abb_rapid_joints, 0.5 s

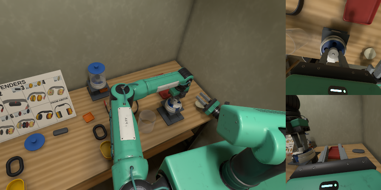R joints -10 18 13 109 -68 33 -85, 570 -334 142, 88 45 18, 45 -89 0, 33. L joints 85 -4 -95 73 -93 84 -90, 567 -156 145, 0 0 -100, 21 -98 0, 33. Torso joints 668. Base. Camera 10 311 995, 58 -26 -77, -29 -95 10
T_ROB_R: MoveAbsJ [-10.3,17.9,13.2,108.5,-68.3,32.7,-85.4], vmax, fine, tool0;
T_ROB_R: g_MoveTo 33.0;
T_ROB_L: MoveAbsJ [85.3,-4.3,-95.0,73.0,-93.1,84.2,-90.4], vmax, fine, tool0;
T_ROB_L: g_MoveTo 33.4;
Set_torso [668.5];
Set_base [0.0,0.0,0.0];

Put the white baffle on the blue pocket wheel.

T_ROB_L: MoveAbsJ [84.9,-4.2,-95.3,73.0,-93.4,83.8,-90.4], vmax, fine, tool0;
T_ROB_L: g_MoveTo 28.6;
